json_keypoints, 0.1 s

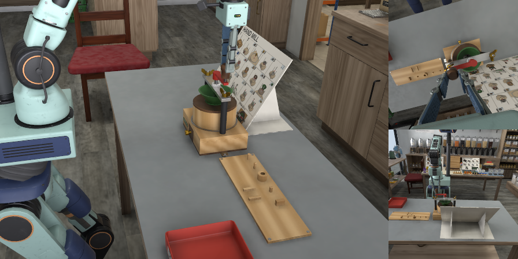R 552 43 1092, 0 4 -100, -1 100 4, 31. Base. Camera 141 -1052 1521, 24 84 -49, 96 -27 2
{"arm": {"points": [552.2, 38.5, 1211.8, 552.4, 17.5, 1091.0, 552.1, 68.1, 1092.8]}, "base": [0.0, 0.0, 0.000]}

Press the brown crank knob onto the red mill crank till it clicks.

{"arm": {"points": [552.3, 38.9, 1216.6, 552.5, 33.2, 1096.3, 552.4, 53.2, 1097.0]}}
